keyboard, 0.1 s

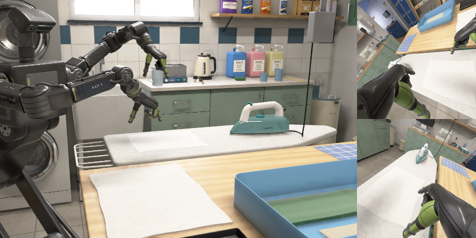R -125 338 1356, -11 96 26, 95 2 31, 72, tips 15 -12 123, 16 105 124, 6 44 74, -10 40 66, -21 39 60. L -99 194 1609, 0 100 0, -89 0 45, 72, tips 15 12 123, 16 -105 124, 6 -44 74, -10 -40 66, -21 -39 60. Camera 462, 0 24 97, 100 -1 0

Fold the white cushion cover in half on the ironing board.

R> a1 f1 j1 x1 L> x1
